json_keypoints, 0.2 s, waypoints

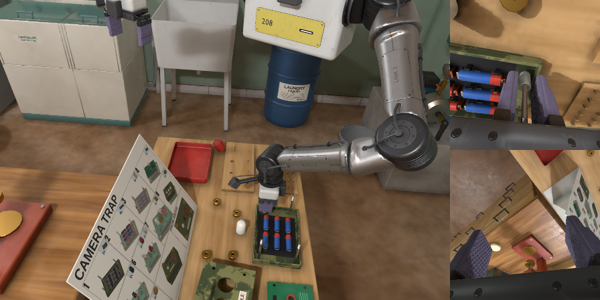R 409 -300 472, 0 0 -100, 0 100 0, 94. L 348 123 37, 0 1 -100, -90 -44 0, 20. Base. Camera 1013 372 803, -67 -40 -63, -55 84 4
{"right": {"points": [409.4, -299.5, 591.9, 409.5, -356.6, 472.0, 409.4, -242.6, 471.9]}, "left": {"points": [347.7, 122.1, 157.0, 329.8, 113.9, 37.0, 365.5, 131.6, 37.0]}, "base": [0.0, 0.0, 0.000]}

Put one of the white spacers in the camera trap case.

{"right": {"points": [409.4, -299.5, 592.0, 409.5, -356.6, 472.0, 409.4, -242.6, 471.9]}, "left": {"points": [347.7, 122.1, 176.5, 329.8, 113.9, 56.5, 365.5, 131.6, 56.6]}, "base": [-0.2, -0.1, 0.000]}
